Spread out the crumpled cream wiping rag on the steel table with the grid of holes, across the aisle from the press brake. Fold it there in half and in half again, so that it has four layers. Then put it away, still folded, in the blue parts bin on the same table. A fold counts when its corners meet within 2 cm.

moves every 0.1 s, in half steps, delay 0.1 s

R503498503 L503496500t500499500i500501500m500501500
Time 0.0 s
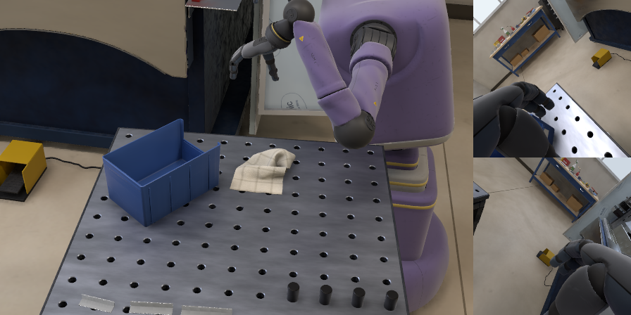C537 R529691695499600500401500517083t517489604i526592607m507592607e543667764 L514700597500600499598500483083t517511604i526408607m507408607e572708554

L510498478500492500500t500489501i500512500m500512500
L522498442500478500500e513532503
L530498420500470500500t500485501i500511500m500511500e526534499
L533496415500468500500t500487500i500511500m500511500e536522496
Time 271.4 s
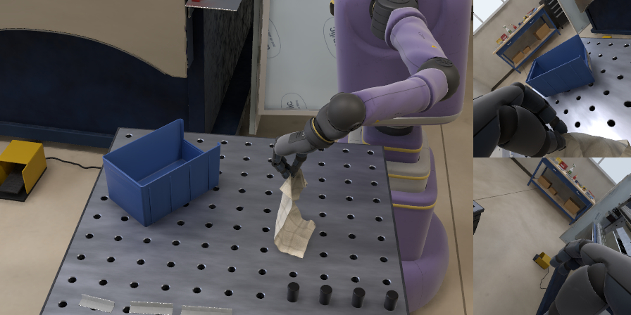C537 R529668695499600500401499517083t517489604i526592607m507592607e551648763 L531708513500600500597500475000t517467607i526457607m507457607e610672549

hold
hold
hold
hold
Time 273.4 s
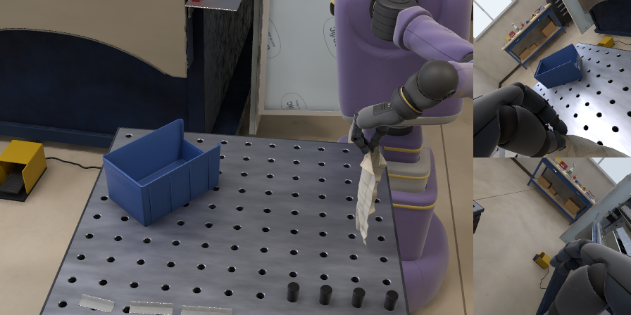C537 R529668695499600500402499517083t517489604i526592607m507592607e551648763 L571689510500600500598500482000t517467607i526457607m507457607e634671556

L521496500
hold
hold
hold
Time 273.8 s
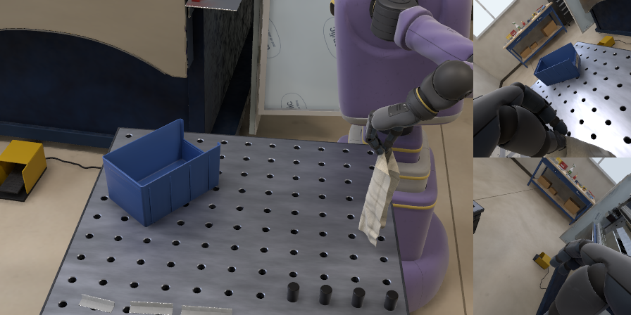C537 R529668695499600500402499517083t517489604i526592607m507592607e551648763 L575689510500600500599500483000t517467607i526457607m507457607e638672557

hold
hold
hold
hold
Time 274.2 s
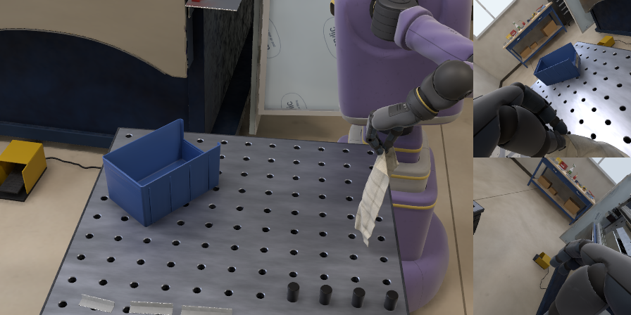C537 R529668695499600500401499517083t517489604i526592607m507592607e551648763 L575689510500600500599500483000t517467607i526457607m507457607e638672557

L516498500500484500500
L528498498500470500500
L535496496500464500500
L532498497500464500500
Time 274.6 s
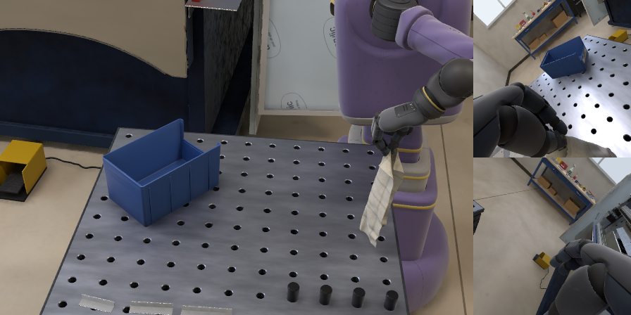C537 R530668695499600500401499517083t517489604i526592607m507592607e551648763 L579689509500600500600500497000t517467607i526457607m507457607e642672560

L530500497502464501500
L524502497501464498500
L504510501498474487500
L481520507496486478500
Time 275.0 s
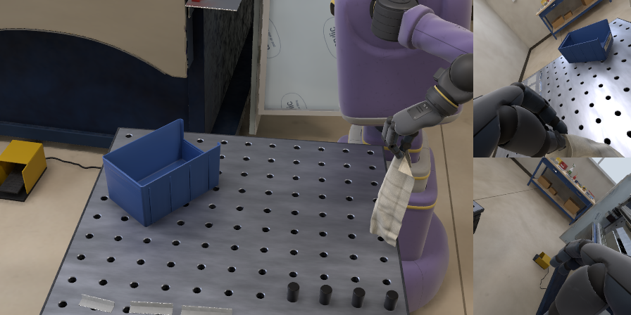C537 R530668695499600500402499517083t517489604i526592607m507592607e551648763 L584690508502600500597498524000t517467607i526457607m507457607e649672564

L457526510494496471500
L441530512494500468500
L430528516494500468500
L427524516494500471500
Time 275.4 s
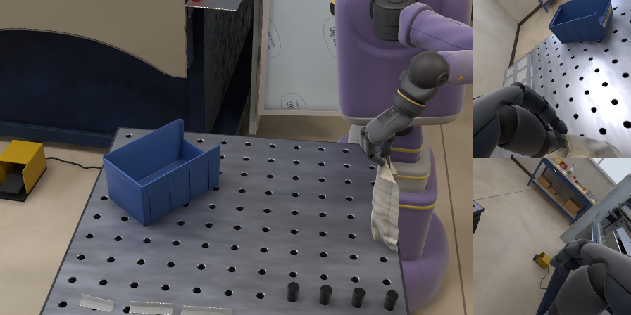C537 R529668695499600500401499517083t517489604i526592607m507592607e551648763 L574696510524597496594478528000t517467607i526457607m507457607e644665561

L429530514496500475500
L429538514496500480500e426496469
L433546513496500486500e432508475
L436552513496500489500
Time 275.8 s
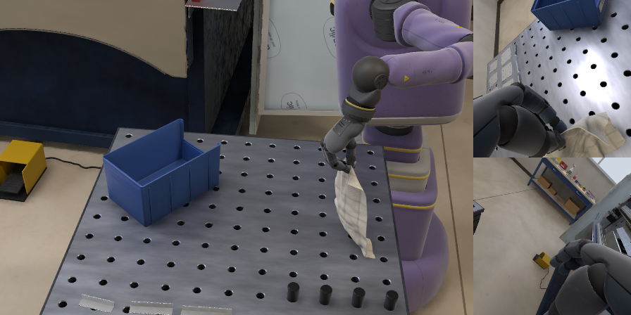C537 R529668695499600500401499517083t517489604i526592607m507592607e551648763 L558704513541591493588463529000t517467607i526457607m507457607e629661555

L437556514498500490500
L437560514499500492500
L441562512
L444564512
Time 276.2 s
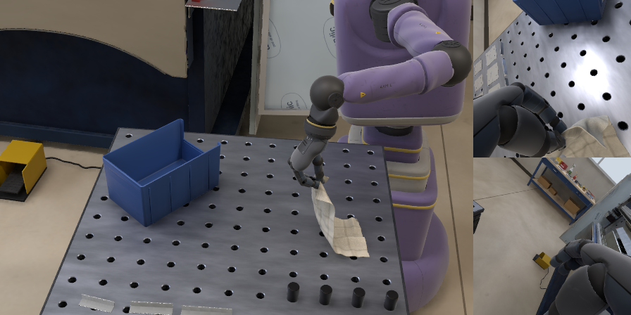C537 R529668695499600500402499517083t517489604i526592607m507592607e551648763 L544718515547588492585457529000t517467607i526457607m507457607e615663550

L447564512
L447564512
L448562510
L451558510
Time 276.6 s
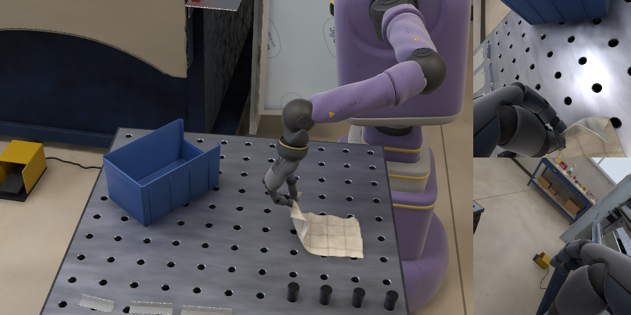C537 R529668695499600500402499517083t517489604i526592607m507592607e551648763 L532733518547588492585457529000t517467607i526457607m507457607e602667549

L454554510497500500500
L458550508
L461540508
L468530506
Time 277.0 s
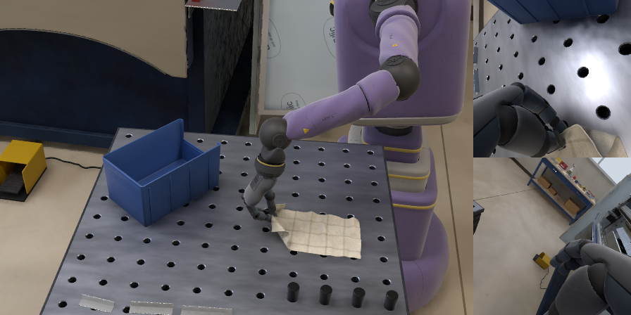C537 R529668695499600500401499517083t517489604i526592607m507592607e551648763 L521746519547588492585457529000t517467607i526457607m507457607e590672550

L482516505
hold
hold
hold
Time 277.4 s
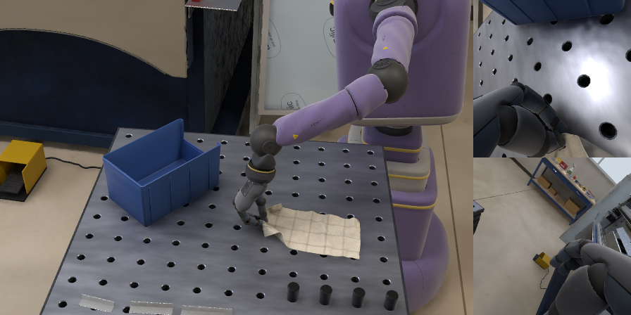C537 R529668695499600500402499517083t517489604i526592607m507592607e551648763 L518749520547588491585457529000t517467607i526457607m507457607e584675551

hold
hold
hold
hold
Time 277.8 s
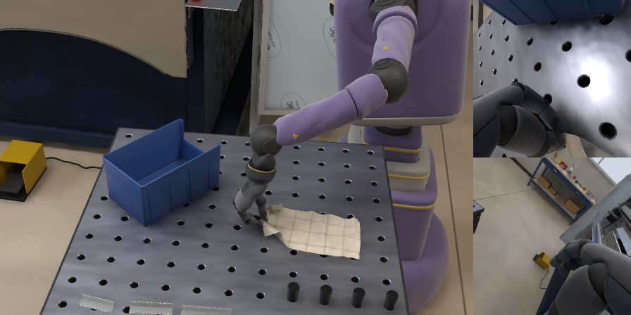C537 R529668695499600500402499517083t517489604i526592607m507592607e551648763 L518749520547588491585457529000t517467607i526457607m507457607e584675551

hold
Lt500491497i500505497m500504498
Lt500497499i500499499m500498500
Lt500506499i500489499m500489499
Lt500512500i500489499m500486500
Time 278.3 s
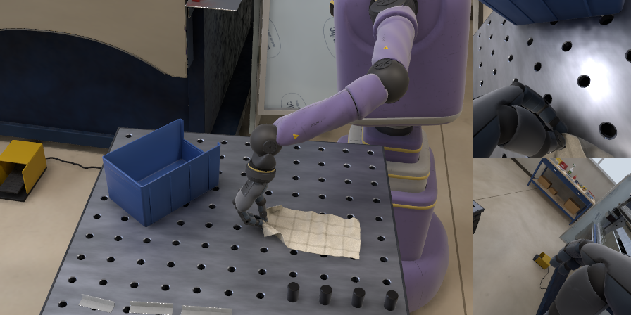C537 R529668695499600500402499517083t517489604i526592607m507592607e551648763 L518749520547588491585457529000t517467607i526456607m507456607e584675551

Lt500512499i500486499m500488499
Li500492500m500492500
Li500496500m500496500
Lt500501500
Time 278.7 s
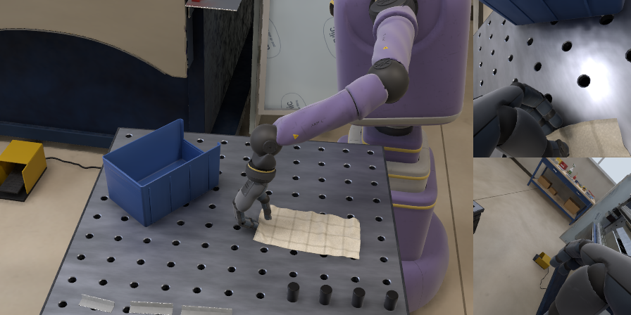C537 R529668695499600500402499517083t517489604i526592607m507592607e551648763 L518749520547588491585457529020t517478606i526442606m507442606e584675551

hold
hold
L502490501i500499500
L497468503
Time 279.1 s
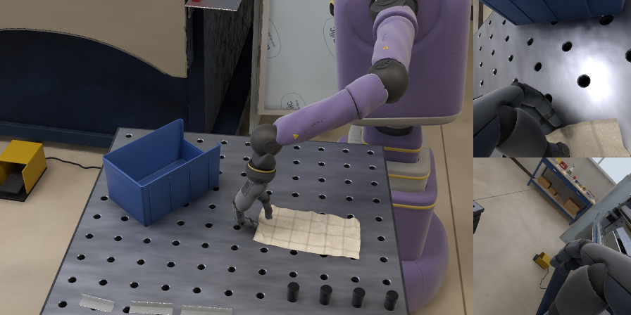C537 R529668695499600500402499517083t517489604i526592607m507592607e551648763 L518749520547588491585457529022t517479606i526441606m507441606e584675551

L499446502502500501500
L512438495503500503500
L535442488503502505500
L557444481506506511500
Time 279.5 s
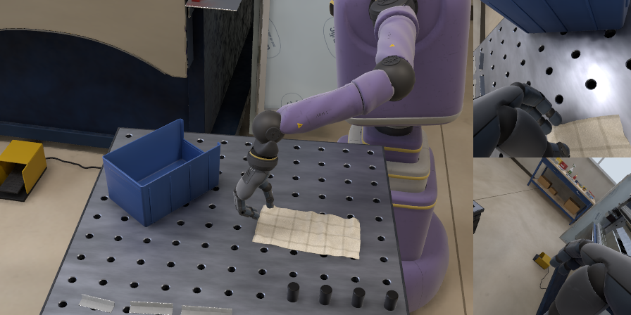C537 R529668695499600500401499517083t517489604i526592607m507592607e551648763 L519739519546589493586458528023t517479606i526441607m507441607e587673550

L573446474507506514500e579482492
L579446471508506515500e584482499
L580448472508506515500e578486502
L582448471508506512500
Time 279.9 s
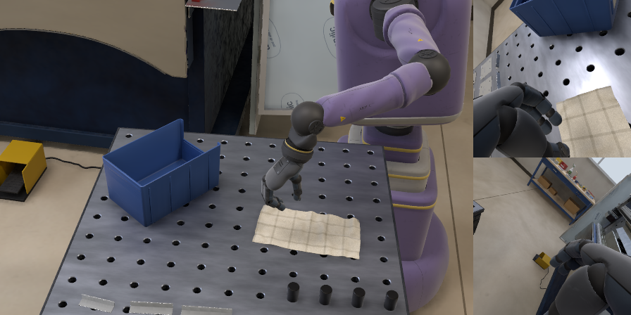C537 R530668695499600500402499517083t517489604i526592607m507592607e551648763 L534727513536593495591466522023t517479606i526441607m507441607e604668549

L582448471509506514500
L582448471508506515500
L582448471507506514500
L580446469507506514500
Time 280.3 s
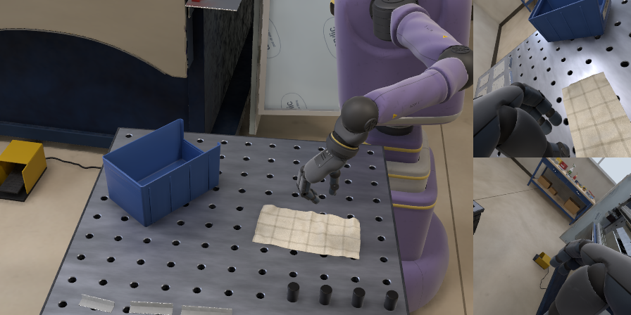C537 R529668695499600500401499517083t517489604i526592607m507592607e551648763 L551717507526596499595474516023t517479606i526441607m507441607e620666551

L571454474508506512500
L540474488
L513490498
L502496501500500500500
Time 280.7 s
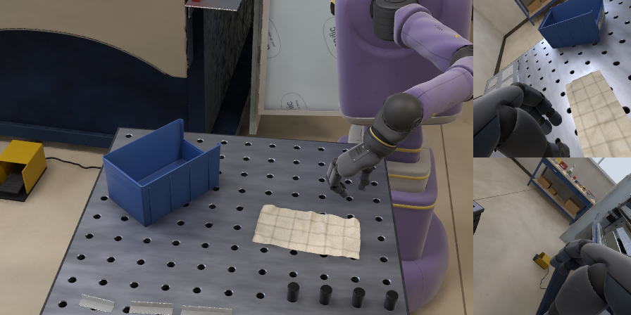C537 R530668695499600500402499517083t517489604i526592607m507592607e551648763 L562709502520598503597480512023t517479606i526441607m507441607e628667553

hold
L498508506499502502500t500508500i500492500m500492500
L483538520499512507500t500513500i500487500m500487500
L468568530499522513500
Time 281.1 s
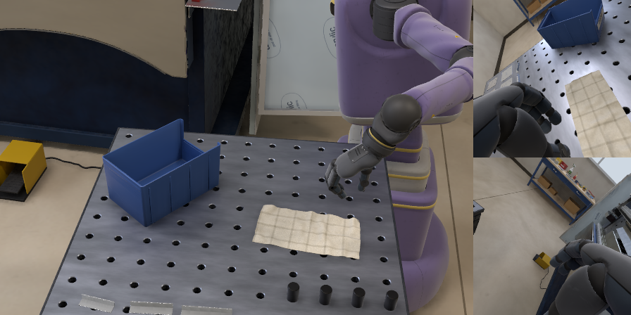C537 R529668695499600500402499517083t517489604i526592607m507592607e551648763 L561711503519598502598481510030t517482606i526437607m507437607e628667553

L461578535500526516500
L460578537501526517500
L461578535501524517500
L465576533501524514500
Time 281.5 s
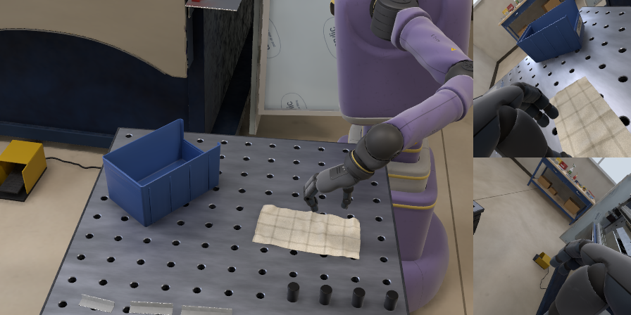C537 R529668695499600500402499517083t517489604i526592607m507592607e551648763 L552729510507600500599493491048t517491606i526428607m507428607e628676553

L471572527501520511500
L480566520501514508500
L491556511
L499544504
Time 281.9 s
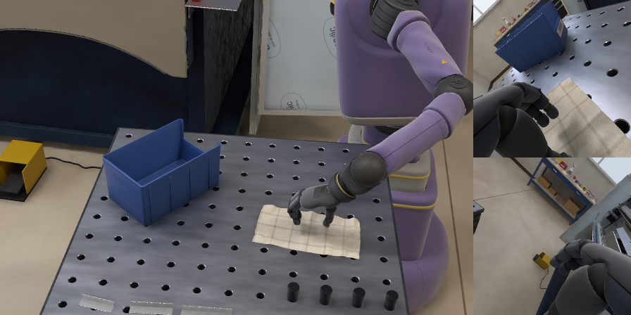C537 R529668695499600500402499517083t517489604i526592607m507592607e551648763 L546745515500600500597500478048t517492606i526428607m507428607e624685553

L503534503499500502500
L503522503
L504510501
hold
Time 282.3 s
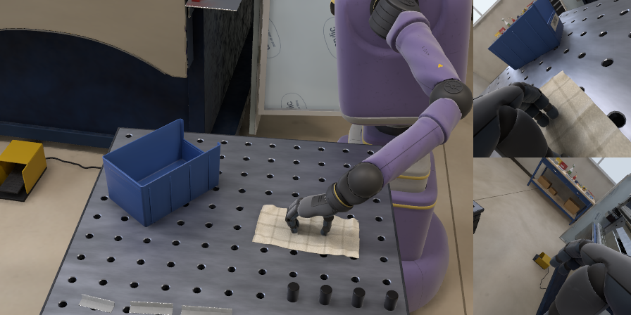C537 R530667696499600500402499517083t517489604i526592607m507592607e551648763 L546751515500600500597500477050t516493605i526428607m507428607e622688553

L506510500t501498500
hold
Lt500493500i500505500m500505500
L506506500
L506502500i500505500m500505500
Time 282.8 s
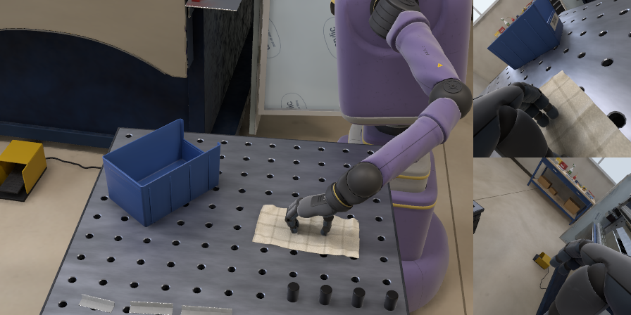C537 R530668695499600500401499517083t517489604i526592607m507592607e551648763 L546751515500600500597500477049t516493605i526429606m507429606e621688553

Li500505500m500505500
L504502501i500505500m500505500
L504500501t500495500i500505500m500505500
Lt500500501i500505500m500505500
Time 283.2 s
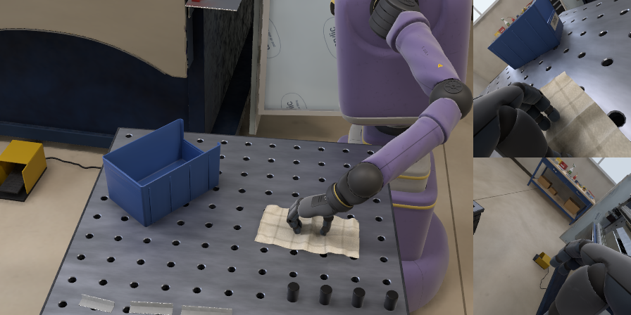C537 R529668695499600500401499517083t517489604i526592607m507592607e551648763 L546751515500600500597500477040t517490605i526435606m507435606e622688553

Lt500501500i500505500m500505500
Li500505500m500505500
Li500505500m500505500
L504498501i500505500m500505500
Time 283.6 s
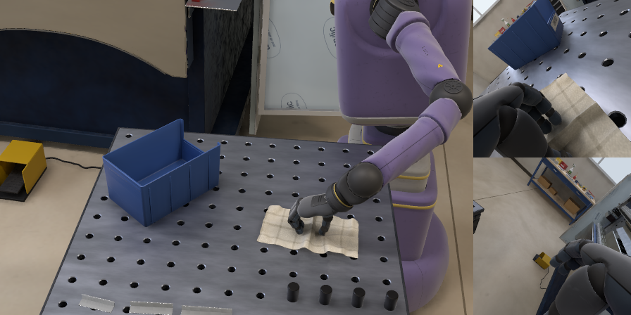C537 R529668695499600500402499517083t517489604i526592607m507592607e551648763 L546751515500600500597500477033t517489606i526441606m507441606e622688553

Li500504500m500504500
Li500504500m500504500
Li500504500m500504500
L504498501i500504500m500504500
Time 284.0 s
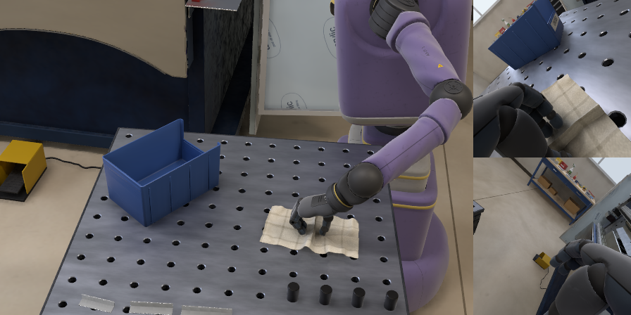C537 R529668695499600500402499517083t517489604i526592607m507592607e551648763 L546751515499600500597500477028t517490605i526446606m507446606e622688553

Li500504500m500504500
L504498501i500504500m500504500
Li500504500m500504500
Li500504500m500504500
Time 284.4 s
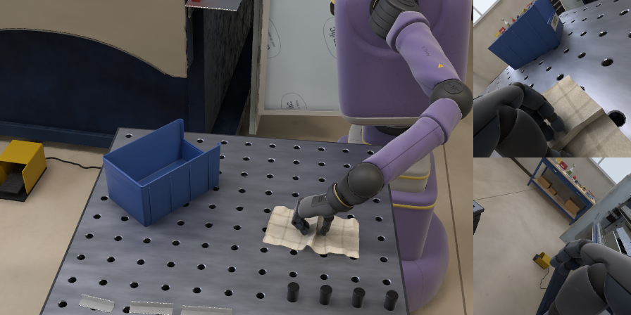C537 R529668695499600500401499517083t517489604i526592607m507592607e551648763 L546751515500600500597500477023t517490605i526452606m507452606e622688553

Li500504500m500504500
Li500504500m500504500
Li500504501m500504501
Lt500493500i500499500m500499500
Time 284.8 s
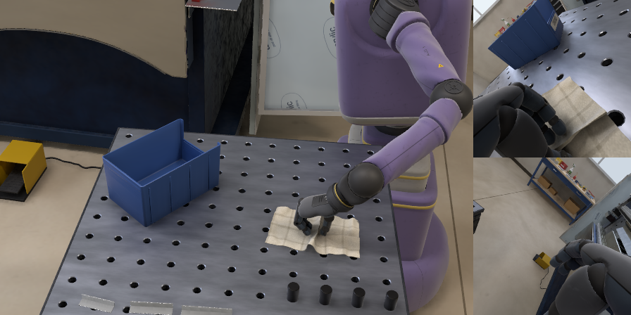C537 R529668695499600500402499517083t517489604i526592607m507592607e551648763 L546751515500600500597500477018t517490605i526456606m507456606e622688553

Lt500488500i500501499m500500499
Lt500487499i500503498m500501499
hold
Lt500492499i500504499m500503500
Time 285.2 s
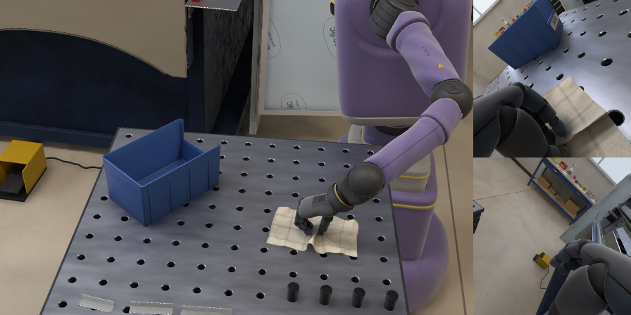C537 R529668695499600500402499517083t517489604i526592607m507592607e551648763 L546751515500600500597500477008t517482606i526459605m507459605e622688553

Li500504500
L500490503
L499470502t501497500
L499450502
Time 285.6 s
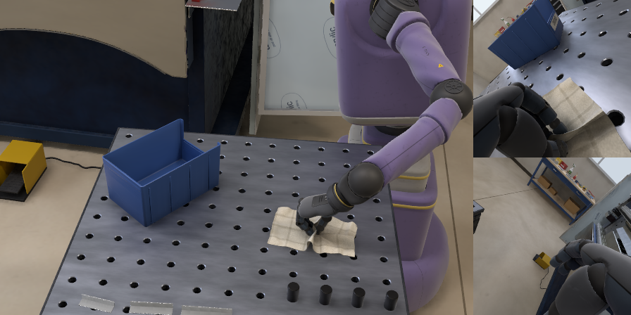C537 R529668695499600500402499517083t517489604i526592607m507592607e551648763 L546750515500600500597500477000t517475605i526462605m507462605e622687553

L497440503
L493436505500500497500t500497499
L490430505498500493500
L486424507498500490500
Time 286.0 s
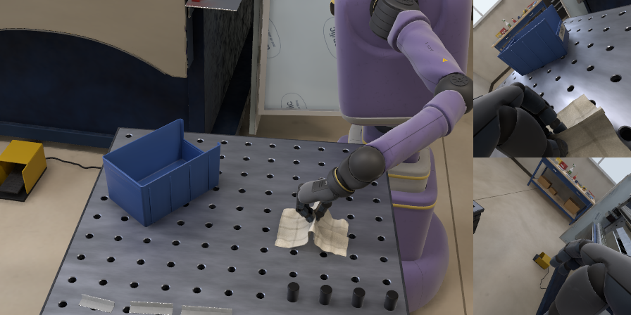C537 R530668695499600500402499517083t517489604i526592607m507592607e551648763 L545739515501600500597499478000t517475605i526462605m507462605e623683552

L485422505498500487500
L485430505498500490500t500497500
L493460505500500494500
L500486503
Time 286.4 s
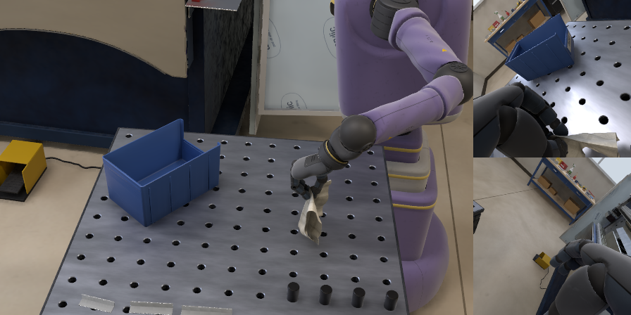C537 R529668695499600500402499517083t517489604i526592607m507592607e551648763 L541723516508600498597491478000t517475605i526462605m507462605e620675551

hold
hold
hold
Lt500497499
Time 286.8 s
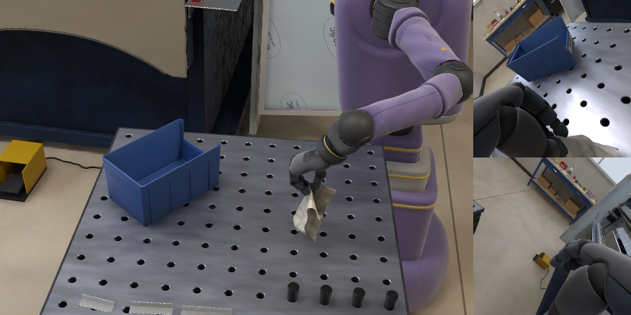C537 R529668695499600500402499517083t517489604i526592607m507592607e551648763 L541722516510600498597490478000t517475605i526461606m507461606e620675551

hold
L503498500
hold
L502496501
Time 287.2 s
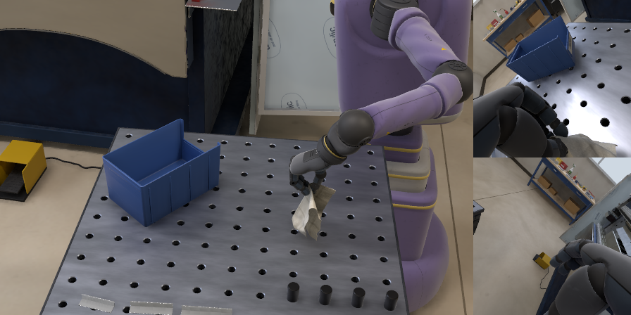C537 R529668695499600500401499517083t517489604i526592607m507592607e551648763 L541722516509600498597490478000t517475605i526462606m507461606e620675551

hold
L502496501
hold
hold
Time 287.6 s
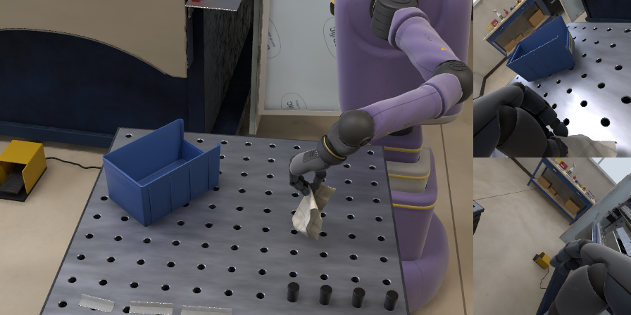C537 R529668695499600500402499517083t517489604i526592607m507592607e551648763 L541722516509600498597490478000t517475605i526462606m507461606e619675551

hold
L511496502495486496500
L521496500494472492500e526494507
L524496500494468492500
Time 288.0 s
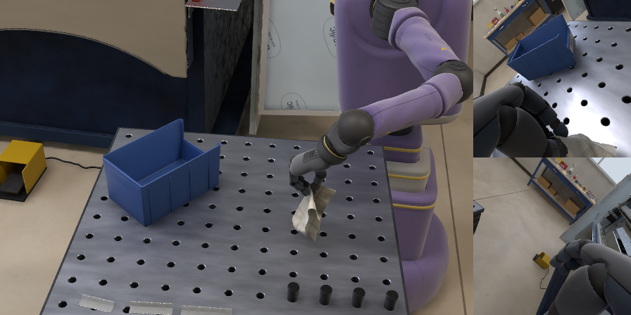C537 R529668695499600500402499517083t517489604i526592607m507592607e551648763 L542722516511599497598489482000t517475605i526462606m507461606e621674551

L521498500494468492500
L517500499495468490500
L507502501494472489500
L486512504493484481500
